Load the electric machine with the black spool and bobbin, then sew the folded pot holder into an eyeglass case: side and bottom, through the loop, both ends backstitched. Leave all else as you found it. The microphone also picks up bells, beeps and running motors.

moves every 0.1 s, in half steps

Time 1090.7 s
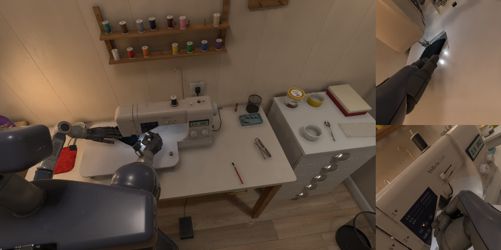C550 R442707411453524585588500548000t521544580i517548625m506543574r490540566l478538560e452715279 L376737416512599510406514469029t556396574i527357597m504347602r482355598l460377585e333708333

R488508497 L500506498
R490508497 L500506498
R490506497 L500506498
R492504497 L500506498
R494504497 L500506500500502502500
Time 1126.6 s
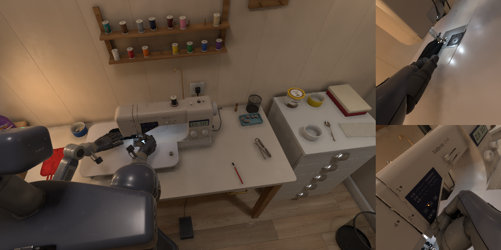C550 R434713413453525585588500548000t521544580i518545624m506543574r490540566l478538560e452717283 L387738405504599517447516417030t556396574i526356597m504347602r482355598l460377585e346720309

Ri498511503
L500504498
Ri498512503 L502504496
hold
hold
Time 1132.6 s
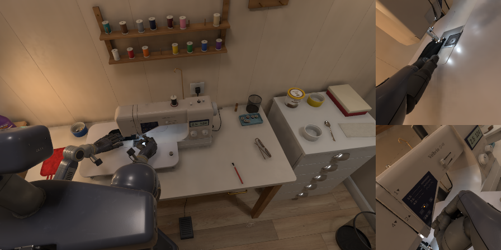C550 R435712409453525585588500548000t521544580i517547624m506543574r490540566l478538560e450714277 L387738403504599517447516417030t556396574i527357597m504346602r482355598l460377585e347721306

R517486496 Lm500505505
R519486496 Li500500501
R520484500
R522484504
R520486504 Li500500499
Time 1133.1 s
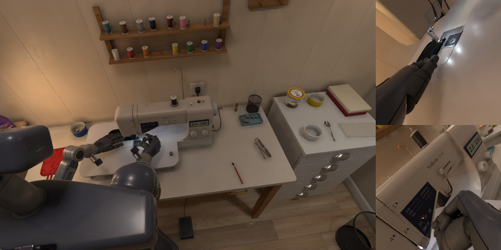C550 R441708409453524585588500548000t521544580i517547624m506543574r490540566l478538560e451714277 L387738403504599517447516417030t556396574i527356597m504346601r482355598l460377585e347721306

R518486504 Li500499498
R516488504
R513490506 L500504496i500499498
R510492503 Lm500505506
R504496500
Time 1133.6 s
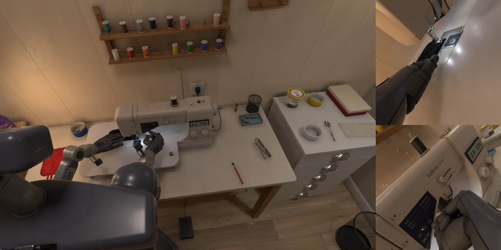C550 R444706411453524585588500548000t521544580i517547624m506543574r490540566l478538560e453715280 L387738403504599517447516417029t556396574i527357598m504346602r482355598l460377585e347721306

Li500499497
Li500499497
Li500499496
R500500502 Li501498495
R501500508 Li501497494
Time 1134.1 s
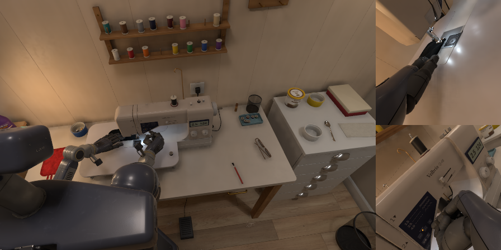C550 R444706411453524585588500548000t521544580i517547624m506543574r490540566l478538560e453716280 L387738403504599517447516417030t556396574i527356595m504346602r482355598l460377585e347721306

R501498512 Li500500501
R499498510 Li500500502m501506505
R497498506 Li500502504
hold
R498500496i500502501
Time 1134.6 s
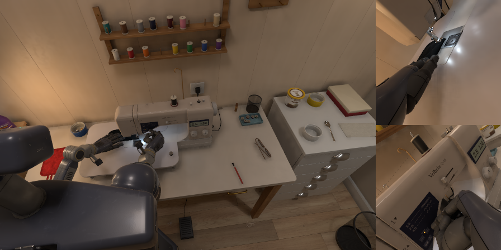C550 R444706413453524585588500548000t521544580i518546624m506543574r490540566l478538560e454717283 L387738403503599517447516417030t556396574i527356596m504347601r482355598l460377585e347721306

R499500490i500503501
R502500486
R502498486
R501498490 Lm500505506
Ri500499500
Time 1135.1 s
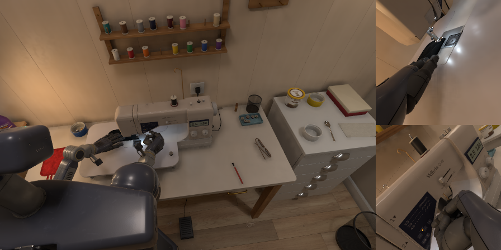C550 R445706410453524585588500548000t521544580i518549625m506543574r490540566l478538560e453715280 L387738403504599517447516417030t556396574i527356597m504347602r482355598l460377585e347721306

Lm500505506
hold
hold
L496504498
L488504497
L485504494
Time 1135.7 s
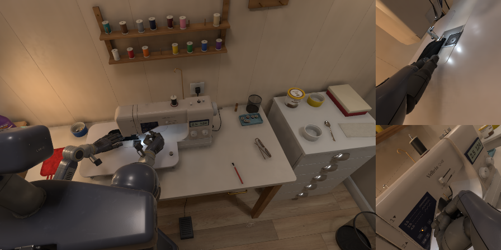C550 R445706411453524585588500548000t521544580i518547624m506543574r490540566l478538560e453715280 L386738403504599517447516417030t556396574i527356597m505347602r482355598l460377585e347721306

L483504494
L481504492
L483504492
L487506491
L487504489
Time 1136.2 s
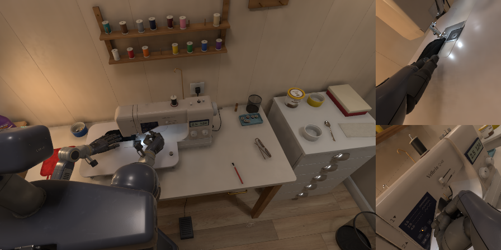C550 R445706411453524585588500548000t521544580i518547624m506543574r490540566l478538560e453715280 L382739402504599517447516417030t556396574i527356597m505346601r482355598l460377585e348721303

L489504487
L494504483
L494506479m499505506
L495506475
L495504471m500506507
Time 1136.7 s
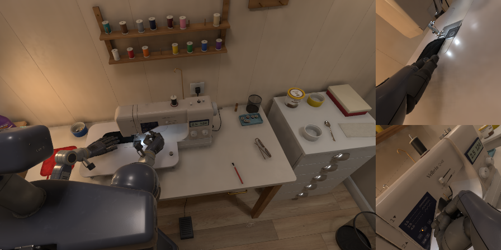C550 R445706411453524585588500548000t521544580i518547624m506543574r490540566l478538560e453715280 L380739398504599517447516417030t556396574i527356597m504346601r482355598l460377585e351722298

L495504469i500501500
L497506470m501506507
L499506470
L499504470
L499504472m502505505
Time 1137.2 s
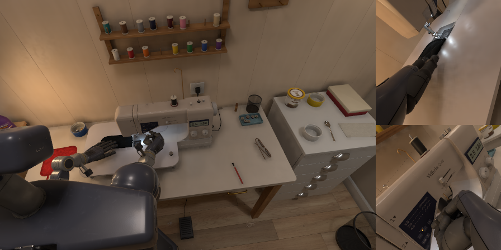C550 R445706411453524585588500548000t521544580i518547624m506543574r490540566l478538560e453715280 L380739391504598517447516417030t556396574i527357596m503346602r482355598l460377585e355722290

L501506474
L501506474m502506505
L501504476m502507507
L501504476m502507507
L502506478
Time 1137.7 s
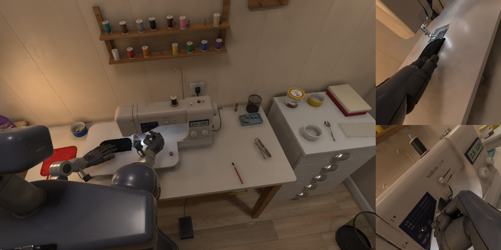C550 R445706411453524585588500548000t521544580i518547624m506543574r490540566l478538560e453715280 L380739384504599517447516417030t556396574i527357596m504346601r482355598l460377585e359721284

L502506480
L502506480m502507507
L502504482
L504504482
L504506484m501506507
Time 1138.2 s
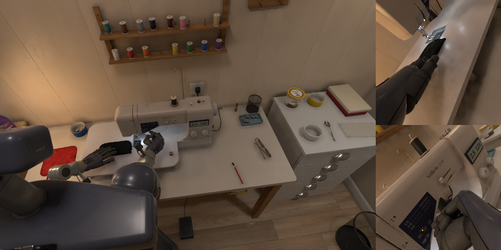C550 R445706411453524585588500548000t521544580i518547624m506543574r490540566l478538560e453715280 L381738380504598517447516417029t556396574i527357596m505347602r482355598l460377585e362720279

L501506488
hold
Lm501507508
hold
hold
R505500491496500500500 L500496496
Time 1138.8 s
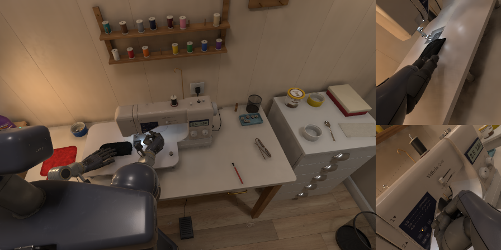C550 R445706410453524585588500548000t521544580i518547624m506543574r490540566l478538560e453715280 L381738378504599517447516417029t556396574i527357596m505347602r482355598l460377585e363719278

R512500481492498497500 L501480494
R517500478491498493500 L499470494
R519500476491498493500 L498468496m500503502
R519500476489498493500 L496474496498498502500m499496496
R518500480487498492500 L497480494498496502500m499494493
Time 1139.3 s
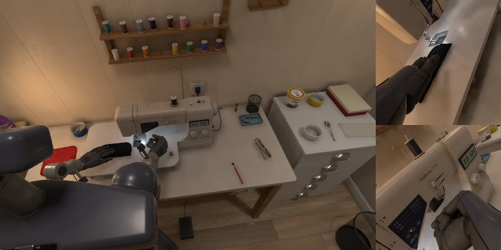C550 R449706405454534582587499549000t521544580i518547624m506543574r490540566l478538560e455714275 L381732378502599515447514416027t556396574i527357596m505352608r482355598l460377585e360720282

R520500484487498492500 L495484491498494500500m499495494
R520500486487498492500 L491484491498492500500
R518502486487498492500 L485484488496492502500
R518500486485498490500 L481484486496492502500
R517500488483496490500 L475484485498492502500
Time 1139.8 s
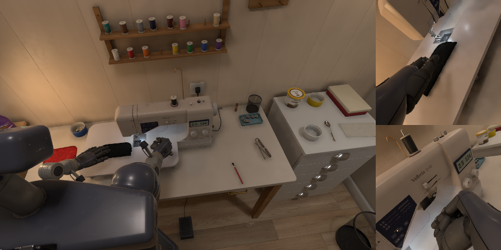C550 R455707401456550575586499552000t521544580i518547624m506543574r490540566l478538560e457714276 L377727374501599512454511412029t556396574i527357596m504347602r482355598l460377585e360720282

R519500488483496490500 L472484483496490502500
R520502486481498488500 L468486478496490502500
R520504486481498488500 L462488478496490502500
R519502488481496490500 L455490475496490502500
R517502490481496490500 L449490474496490502500
